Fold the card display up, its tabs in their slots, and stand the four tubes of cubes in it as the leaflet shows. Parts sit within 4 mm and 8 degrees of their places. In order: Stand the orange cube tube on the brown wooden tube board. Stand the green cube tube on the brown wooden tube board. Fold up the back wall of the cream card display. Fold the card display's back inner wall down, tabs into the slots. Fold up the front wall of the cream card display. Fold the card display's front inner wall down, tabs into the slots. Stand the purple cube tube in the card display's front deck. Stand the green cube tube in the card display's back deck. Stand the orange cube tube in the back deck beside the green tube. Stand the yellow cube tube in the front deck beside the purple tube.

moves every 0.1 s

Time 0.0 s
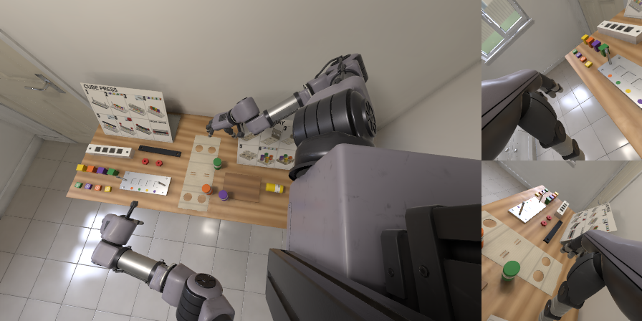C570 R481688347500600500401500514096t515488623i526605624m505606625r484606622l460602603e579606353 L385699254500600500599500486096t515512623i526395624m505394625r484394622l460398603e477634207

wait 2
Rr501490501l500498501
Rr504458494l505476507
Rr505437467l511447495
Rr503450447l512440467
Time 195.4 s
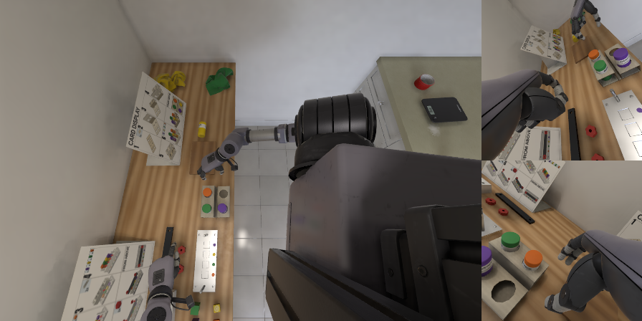C570 R469711309498598480403494479065t514507624i524587625m505587625r489540566l473538559e567640326 L441691217491600501528503404000t533422595i526390621m505460564r489463559l473464554e522654166

R519507552487514499500t501499500i500501500m500501500 L501500500500500500500
R518509551488514499500i500501500 L500500499
R519512551488514499500t500498500i500502500m500501500
R518512550488515500500m500501500
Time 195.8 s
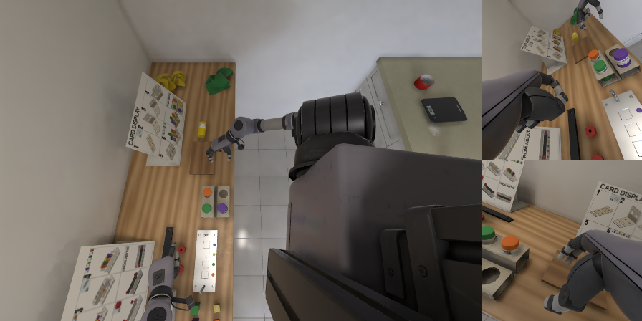C570 R477715330494592462400494500068t515505624i524589625m505588625r489540566l473538559e570633334 L441691217491600501528503404000t533422595i526390621m505460564r489463559l473464554e522654166

R518511549488515499500m500501500
R519510548488514499500t500499500m500501500
R519509550488514499500t500498500i500501500m500502500
R520509548488514499500
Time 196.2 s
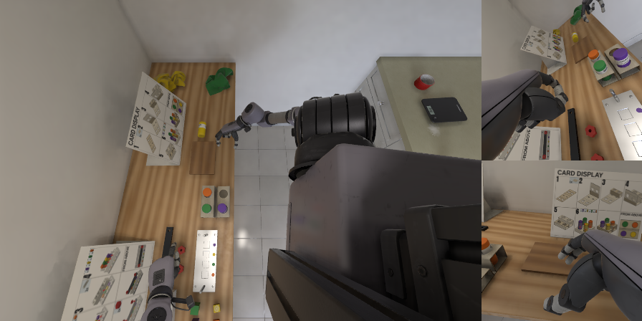C570 R485718351486584447402497522071t515504624i524590625m505590625r489540566l473538559e568632337 L441691217491600501528503404000t533422595i526390621m505460564r489463559l473464554e522654166

R518507542489513499500t500499500
R512505527493509500500
R504502509
hold
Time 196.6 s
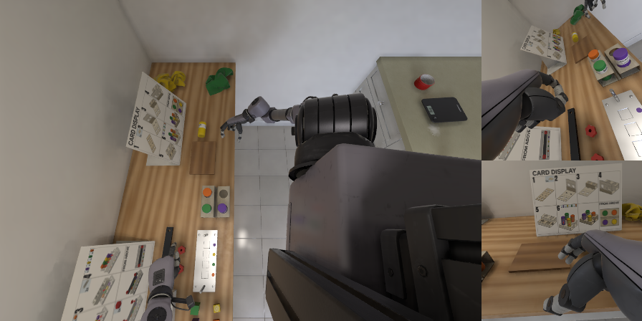C570 R489719360480579442405499532072t515503624i524590625m505590625r489540566l473538559e564633338 L441691217491600501528503404000t533422595i526390621m505460564r489463559l473464554e523654166

hold
hold
hold
R500501500
L501500501
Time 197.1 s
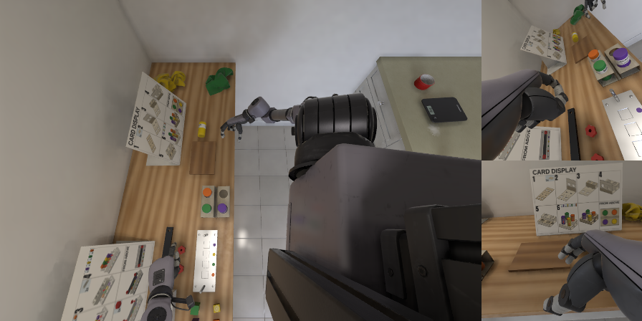C570 R489720360480579442405499532072t515503624i524590625m505590625r489540566l473538559e564633338 L441691217491600501528503404000t533422595i526390621m505460564r489463559l473464554e523654166

R500501500
hold
hold
hold
B501496502
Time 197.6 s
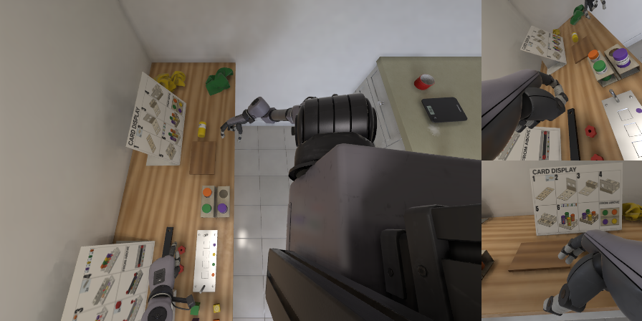C570 R489720360480579442405499532072t515503624i524590625m505590625r489540566l473538559e564633338 L441691217491600501528503404000t533422595i526390621m505460564r489463559l473464554e523654166

B502487508
B505475517
B508462526
B511452533
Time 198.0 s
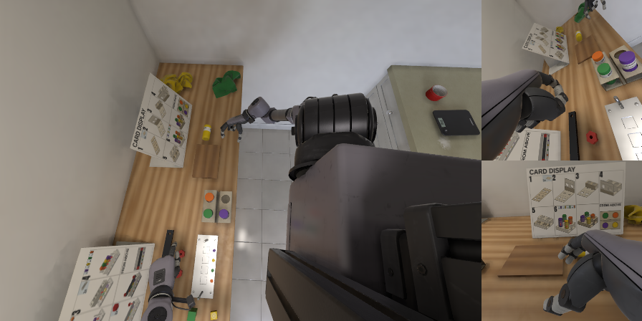C570 R489720360480579442405499532072t515503624i524590625m505590625r489540566l473538559e565633335 L441691217491600501528503404000t533422595i526390621m505460564r489463559l473464554e522654164

B513445538
B514441540
B514439542
B514441541
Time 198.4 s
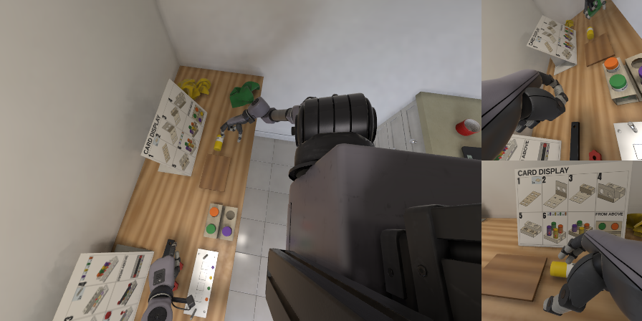C570 R489720360480579442405499532072t515503624i524590625m505590625r489540566l473538559e565633334 L441691217491600501528503404000t533422595i526390621m505460564r489463559l473464554e522654163

B512448536
R500501497 B510455531
B508466524
B505477516
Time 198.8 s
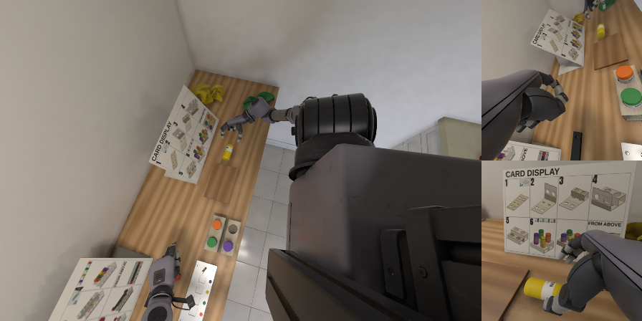C570 R489720360480579442405499532072t515503624i524590625m505590625r489540566l473538559e564633336 L441691218491600501528503404000t533422595i526390621m505460564r489463559l473464554e523654165

B502491506
hold
hold
hold
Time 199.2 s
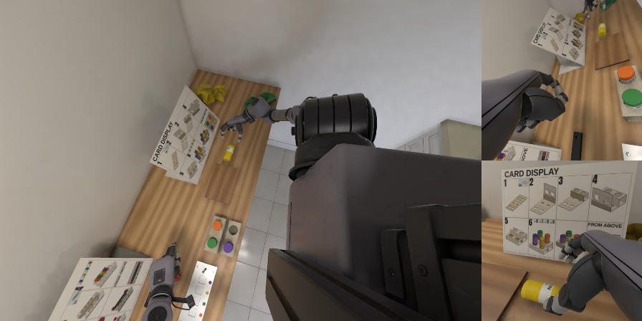C570 R489720360480579442405499532072t515503624i524590625m505590625r489540566l473538559e564633338 L441691217491600501528503404000t533422595i526390621m505460564r489463559l473464554e523654166

hold
hold
hold
R500505500e500505500 L500505500e500505500
R500513500e500513500 L500512500e500513500
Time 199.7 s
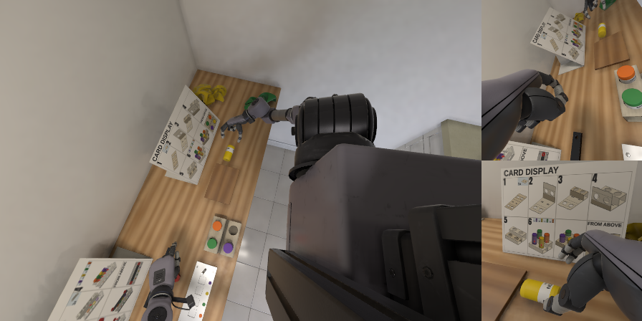C570 R489720360480579442405499532072t515503624i524590625m505590625r489540566l473538559e563633338 L441691217491600501528503404000t533422595i526390621m505460564r489463559l473464554e523653166

R500519500e500519500 L500519500e500519500
R500520500e500520500 L500520500e500520500
R500517500e501518501 L500518500e500519500
R500511500e501511501 L500511500e500513500
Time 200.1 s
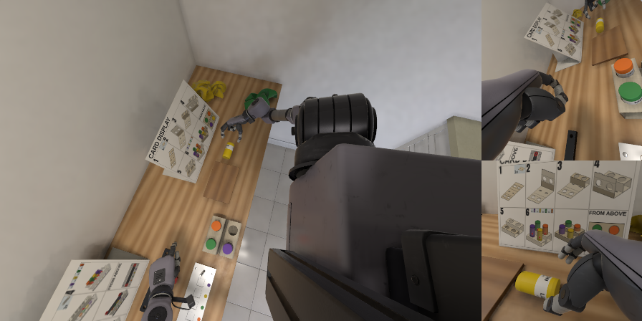C570 R489720360480579442405499532072t515503624i524590625m505590625r489540566l473538559e563633338 L441691217491600501528503404000t533422595i526390621m505460564r489463559l473464554e523653166

hold
hold
hold
hold
hold
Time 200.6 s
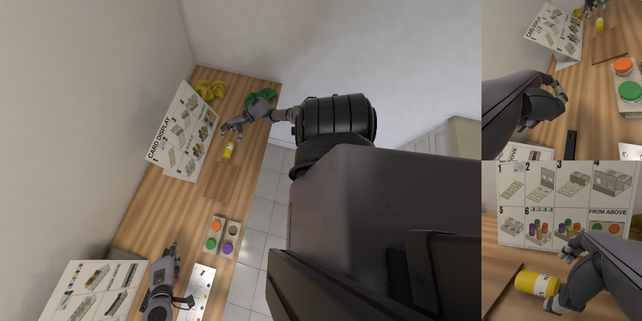C570 R489720360480579442405499532072t515503624i524590625m505590625r489540566l473538559e564633338 L441691217491600501528503404000t533422595i526390621m505460564r489463559l473464554e523654166

R497509494t500501500i500499500m500499500
R494517488t500507500i500496500m500496500r500500499l500500499
R494519486t500503500i500497500m500497500r500499500l500500501
R497517489t500504500i500497500m500497500r500500499l500500501
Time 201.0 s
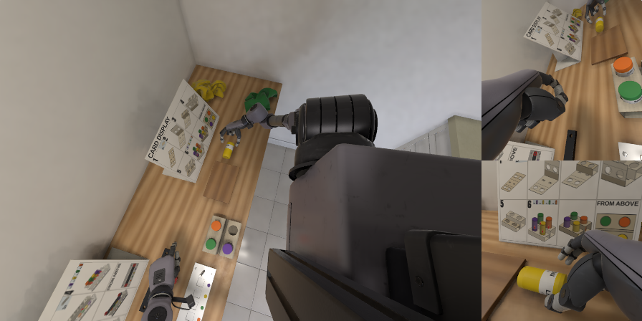C570 R487726355480579442405499532065t515507624i524587625m505587625r489540566l473538559e560637334 L441691217491600501528503404000t533422595i526390621m505460564r489463559l473464554e523654166

R498515491t501512500i499493500m500493500r500500498l500500499
R497513491t500502500i500498500m500497500r500501500l500499500
R498507495t500507500i500495500m500496500l500500499
Rt500495500i500502500m500501500r500500502l500500501
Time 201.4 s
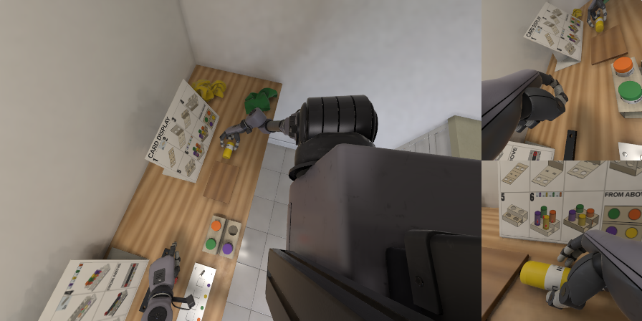C570 R486731353480579442405499532053t515514625i524582625m505583625r489541566l473537559e556641331 L441691217491600501528503404000t533422595i526390621m505460564r489463559l473464554e523654166

Rt500496500
Rt500500499i500498500m500498500
Rt500507500i499493500m500494500
Rt500510500i499490500m500491500
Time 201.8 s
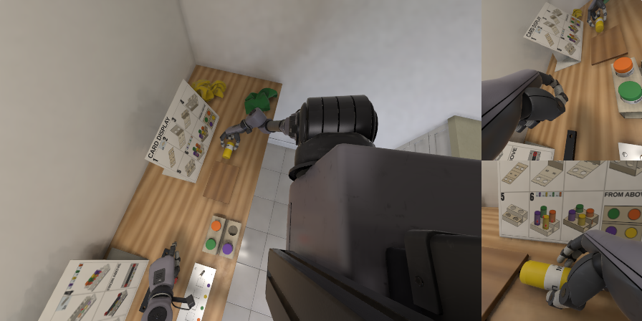C570 R486731353480579442405499532048t515515624i523578625m505579625r489540566l473538560e556640331 L441691217491600501528503404000t533422595i526390621m505460564r489463559l473464554e523654166

Rt500511500i499489500m500490500
Rt500504500i500495500m500495500
Rt500499500i500499500m500499500
Rt501509498i500496499m500496499r500500498l500500499
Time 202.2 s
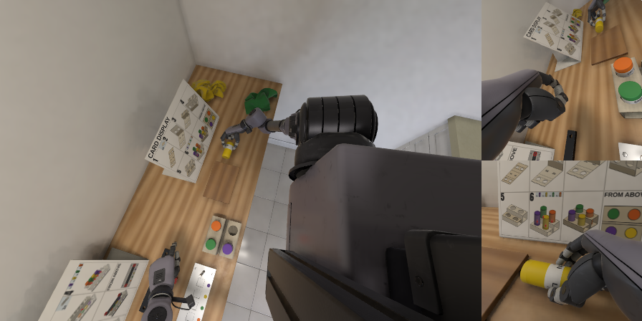C570 R486731353480579442405499532039t515519625i523573626m505574625r489540566l473538560e556640331 L441691217491600501528503404000t533422595i526390621m505460564r489463559l473464554e523654166

Rt501519495i499491498m500492497r500500497l500500497
Rt502526493i499488497m500488496r500500497
Ri499488497r500500497l500500497
Rt502525493i499486497m500487496r500500497l500500498
Rr500500497l500500498
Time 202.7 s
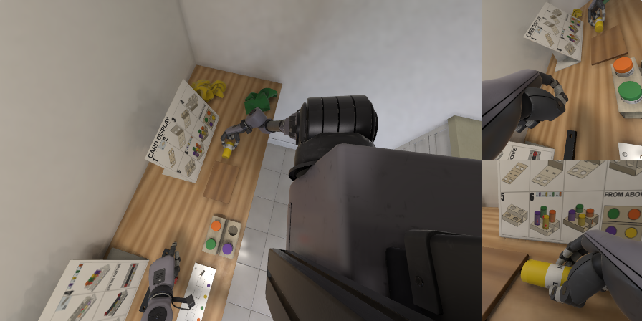C570 R486731353480579442405499532035t515522624i523572625m505573625r489540562l473538556e556640331 L441691217491600501528503404000t533422595i526390621m505460564r489463559l473464554e523654166

Rr500500497l500500498
hold
Rt503525493r500501497l500501498
hold
R501500499
Rt503524493i499487497r500501499l500501498
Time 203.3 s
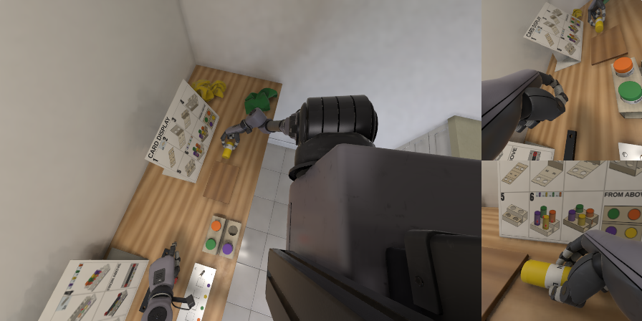C570 R486731353480579442405499532035t515522624i523571625m505573625r488541557l473538553e556640331 L441691217491600501528503404000t533422595i526390621m505460564r489463559l473464554e523654166

hold
hold
R500487501501498501500
R500474501502495503500
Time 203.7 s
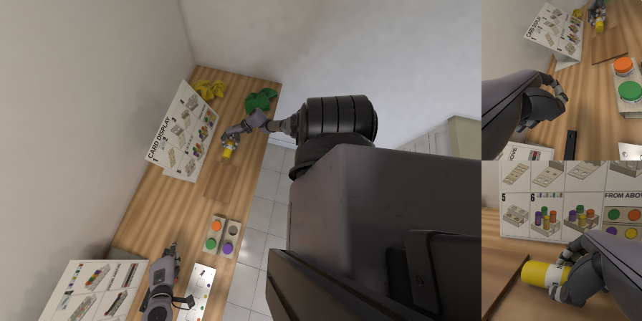C570 R486729352480579442405499531035t515522624i523571625m505573625r488542557l472539551e558639332 L441691217491600501528503404000t533422595i526390621m505460564r489463559l473464554e523654166

R501472499504494505500
R501477493505493506500t503524494r500501499l500501500
R502483486506490508500
R502487482507488510500
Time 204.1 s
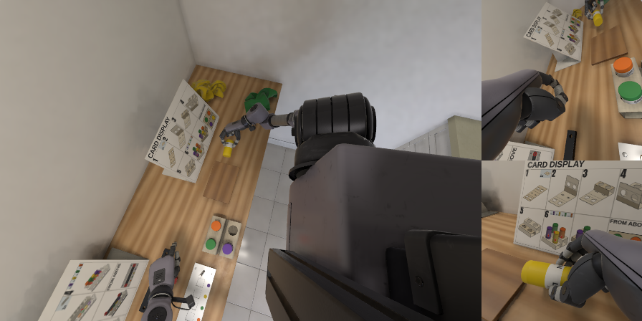C570 R487718350480582446403488519035t515522624i523571625m505572625r488543556l472540551e568634335 L441691217492600501528503404000t533422595i526390621m505460564r489463559l473464554e523654166

R503490480508488510500t503523494i499488497m500489497
R503490480508488510500t503522494
R503489480508487510500t503521495i499489498m500490497
R503489480508487510500
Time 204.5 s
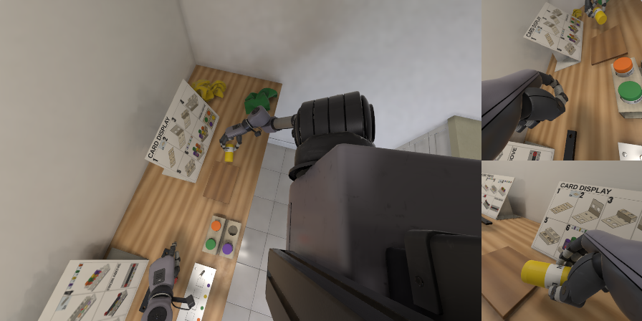C570 R488714341477585453404472498035t515522624i523571625m505572625r488543556l472540551e574632334 L441691217491600501528503404000t533422595i526390621m505460564r489463559l473464554e523654166

R504489480508488510500
R505490479508487510500
R504490478508487510500t502520495
R502489478508488510500i499490497m500491497
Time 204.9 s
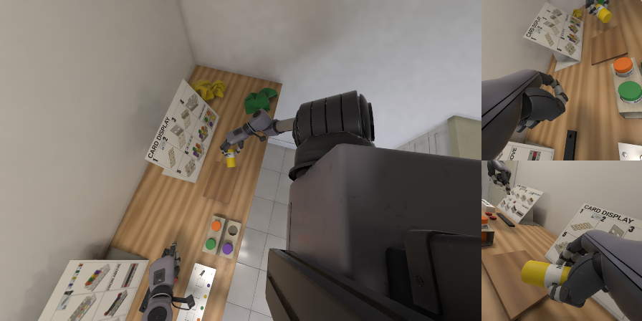C570 R489709332472587460412460475035t516521624i523571626m505572625r488543556l472540551e578630333 L441691217491600501528503404000t533422595i526390621m505460564r489463559l473464554e523654166

R503490477508488510500t501519495
R504491477508487510500t501520495
R505492476508487510500t502522494i499489497m500490497
R504493475508488510500t503525493i499488497m500488496
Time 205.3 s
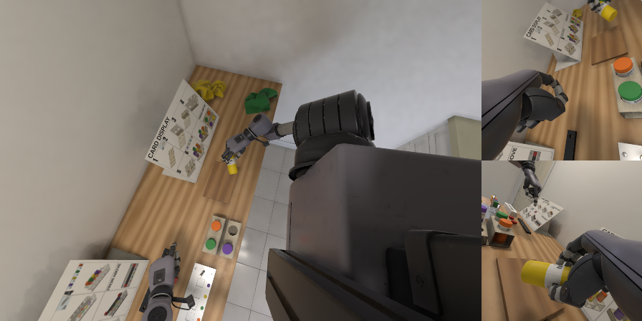C570 R491705322466587465425452454035t515521624i523571625m505572625r488543556l472540551e582628331 L441691217491600501528503404000t533422595i526390621m505460564r489463559l473464554e523654166

R504494474508488510500i499487497
R504495475508487510500t503526493
R504496474508487509500
R504497473509487509500
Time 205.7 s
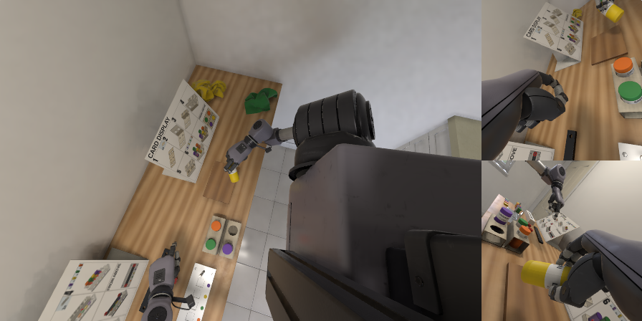C570 R492703311459586469443450435035t515522624i523571625m505572625r488543556l472540551e585629328 L441691217491600501528503404000t533422595i526390621m505460564r489463559l473464554e523654166

R504499473508487510500
R504500471508487510500t502524493i499488497
R504500470508487510500
R504499469508487510500
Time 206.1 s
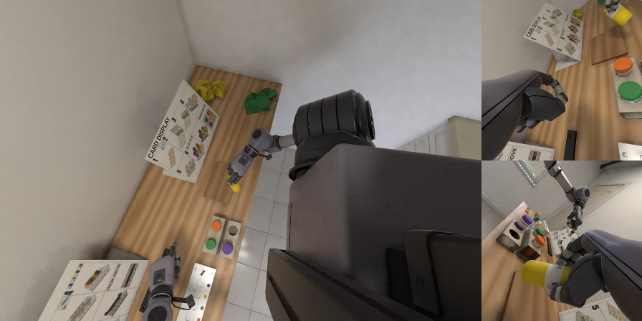C570 R494703298452583472465453419035t515522624i523571625m505572625r488543556l472540551e587631322 L441691217491600501528503404000t533422595i526390621m505460564r489463559l473464554e523654166

R505499471508488509500
R506500471508488509500
R506500471508487510500
R505499471508487510500
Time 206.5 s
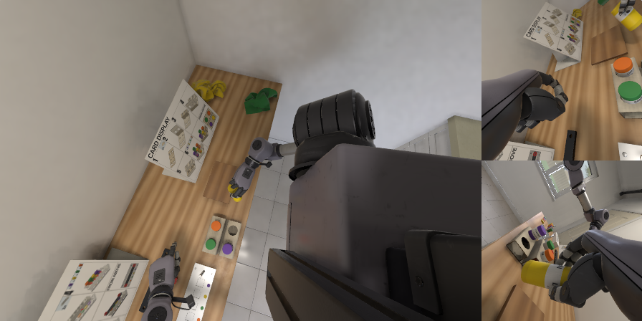C570 R496703285445579473488460409035t515522624i523571625m505572625r488543556l472540551e589633314 L441691217491600501528503404000t533422595i526390621m505460564r489463559l473464554e523654166

R505499470508487510500
R505500469508487510500
R504501470508487509500
R503500470508487509500
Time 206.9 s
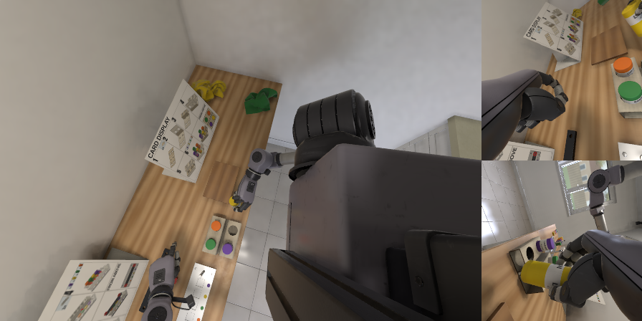C570 R498703272438574472511473404035t515522624i523571625m505572625r488543556l472540551e590635305 L441691217491600501528503404000t533422595i526390621m505460564r489463559l473464554e523654166

R501500469508487509500
R499501466508487510500
R495501464508488510500
R493500462508488509500
